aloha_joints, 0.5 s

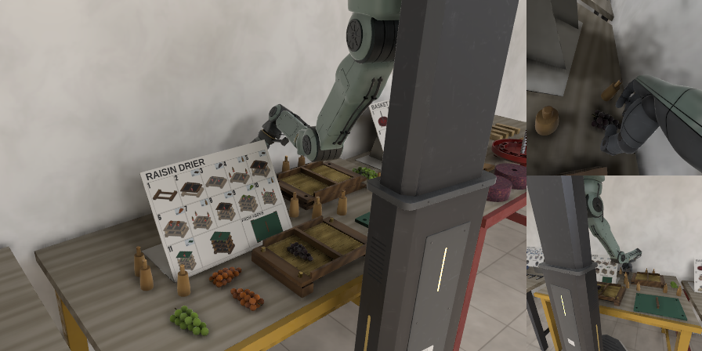R joints 12 30 62 35 -89 -83, 660 1 46, -3 -2 -100, 31 95 -3, 27, tips 22 24 128, 22 88 130, 8 52 89, -13 48 79. Torso joints 679. Base. Camera -724 755 782, 79 -46 -41, -50 -87 1
[0.204, 0.526, 1.088, 0.617, -1.561, -1.444, 0.23, 0.022, 0.024, 0.128, 0.022, 0.088, 0.130, 0.008, 0.052, 0.089, -0.013, 0.048, 0.079, 0.679, 0.000, 0.000, 0.000]

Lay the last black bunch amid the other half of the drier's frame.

[0.203, 0.536, 1.011, 0.619, -1.505, -1.483, 0.26, 0.022, 0.022, 0.129, 0.022, 0.090, 0.131, 0.008, 0.052, 0.089, -0.013, 0.048, 0.079, 0.679, 0.000, 0.000, 0.000]
